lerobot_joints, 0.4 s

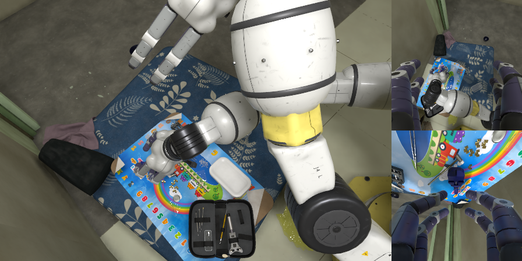R joints 105 -8 -62 58 -143 89 143, 1070 118 463, 57 1 -82, -2 100 0, 50, tips 29 -38 235, 29 37 234, -29 37 234, -29 -37 235. L joints 142 -10 -46 40 52 -109 123, 947 -46 974, 57 -8 -82, -15 -99 -1, 202, tips 29 117 235, 29 -117 235, -29 -117 235, -29 117 235. Torso joints 48. Camera 683 406 1454, 23 -41 -88, -94 -33 -9
{"right_j1.pos": 104.9, "right_j2.pos": -7.6, "right_j3.pos": -62.0, "right_j4.pos": 57.7, "right_j5.pos": -143.0, "right_j6.pos": 88.8, "right_j7.pos": 143.2, "right_grip.pos": 25, "right_thumb_x.pos": 29.5, "right_thumb_y.pos": -38.0, "right_thumb_z.pos": 234.7, "right_index_x.pos": 29.5, "right_index_y.pos": 37.5, "right_index_z.pos": 234.5, "right_middle_x.pos": -29.5, "right_middle_y.pos": 37.5, "right_middle_z.pos": 234.5, "right_ring_x.pos": -29.5, "right_ring_y.pos": -37.4, "right_ring_z.pos": 234.6, "left_j1.pos": 142.0, "left_j2.pos": -10.0, "left_j3.pos": -45.6, "left_j4.pos": 40.1, "left_j5.pos": 52.3, "left_j6.pos": -109.0, "left_j7.pos": 122.7, "left_grip.pos": 100, "left_thumb_x.pos": 29.5, "left_thumb_y.pos": 116.8, "left_thumb_z.pos": 234.5, "left_index_x.pos": 29.5, "left_index_y.pos": -116.8, "left_index_z.pos": 234.5, "left_middle_x.pos": -29.5, "left_middle_y.pos": -116.8, "left_middle_z.pos": 234.5, "left_ring_x.pos": -29.5, "left_ring_y.pos": 116.8, "left_ring_z.pos": 234.5, "t1.pos": 47.8}

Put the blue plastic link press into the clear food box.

{"right_j1.pos": 105.9, "right_j2.pos": -9.9, "right_j3.pos": -63.1, "right_j4.pos": 49.7, "right_j5.pos": -142.3, "right_j6.pos": 83.9, "right_j7.pos": 141.1, "right_grip.pos": 25, "right_thumb_x.pos": 29.5, "right_thumb_y.pos": -38.2, "right_thumb_z.pos": 234.7, "right_index_x.pos": 29.5, "right_index_y.pos": 37.3, "right_index_z.pos": 234.7, "right_middle_x.pos": -29.5, "right_middle_y.pos": 37.3, "right_middle_z.pos": 234.7, "right_ring_x.pos": -29.5, "right_ring_y.pos": -37.4, "right_ring_z.pos": 234.6, "left_j1.pos": 141.8, "left_j2.pos": -10.0, "left_j3.pos": -45.6, "left_j4.pos": 40.3, "left_j5.pos": 52.3, "left_j6.pos": -109.1, "left_j7.pos": 122.8, "left_grip.pos": 100, "left_thumb_x.pos": 29.5, "left_thumb_y.pos": 116.9, "left_thumb_z.pos": 234.5, "left_index_x.pos": 29.5, "left_index_y.pos": -116.8, "left_index_z.pos": 234.5, "left_middle_x.pos": -29.5, "left_middle_y.pos": -116.8, "left_middle_z.pos": 234.5, "left_ring_x.pos": -29.5, "left_ring_y.pos": 116.9, "left_ring_z.pos": 234.5, "t1.pos": 48.7}
